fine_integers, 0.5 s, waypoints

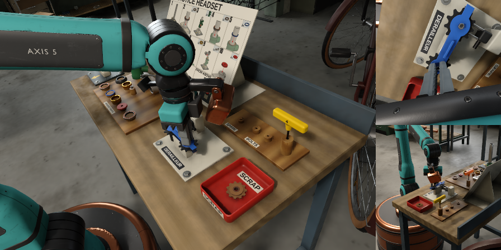R 477 18 882, 0 1 -100, 51 86 1, 7. Camera 444 -429 1291, 7 77 -64, 96 -22 -15
47663,1814,88163,-8290,-30285,-90,683

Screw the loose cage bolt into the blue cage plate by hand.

47739,1817,88075,-24543,-19590,-91,0
